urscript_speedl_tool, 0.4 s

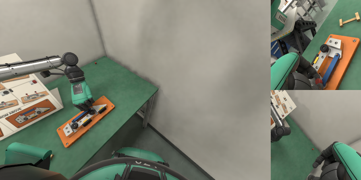R -43 26 384, 0 100 0, -91 0 42, 8, tips 15 31 125, 15 63 125, 6 43 74, -10 40 66, -21 39 59. L -248 397 215, -1 100 1, -30 -1 95, 2, tips 15 -34 124, 16 -59 126, 7 -45 64, -10 -43 56, -22 -42 51. Base. Camera 452, -2 78 62, 100 2 0

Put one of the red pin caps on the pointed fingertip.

speedl(in_tool([0.000, 0.000, 0.000, 0.00, 0.00, 0.00]), a=5) # right
rq_move(236) # right
set_thumb([0.000, 0.000, 0.000]) # right
set_index([0.000, 0.000, 0.000]) # right
set_middle([0.000, 0.000, 0.000]) # right
set_ring([0.000, 0.000, 0.000]) # right
set_little([0.000, 0.000, 0.000]) # right
speedl(in_tool([0.001, 0.000, 0.014, 0.00, 0.00, 0.00]), a=5) # left
rq_move(255) # left
set_thumb([0.000, 0.000, 0.000]) # left
set_index([0.000, 0.000, 0.000]) # left
set_middle([0.000, 0.000, 0.000]) # left
set_ring([0.000, 0.000, 0.000]) # left
set_little([0.000, 0.000, 0.000]) # left
set_base([0.000, 0.000, 0.000])
